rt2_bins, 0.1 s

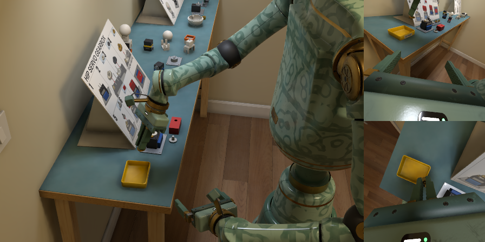R 525 -46 89, 35 19 -92, 46 -89 -1, 9. L 366 149 52, 35 -89 -29, -93 -36 -4, 110. Base. Camera 480 1037 982, -6 -80 -60, -100 5 2

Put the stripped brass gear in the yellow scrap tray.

0 131 137 121 128 128 128 255 128 128 128 128 128 128 0 128 128 128
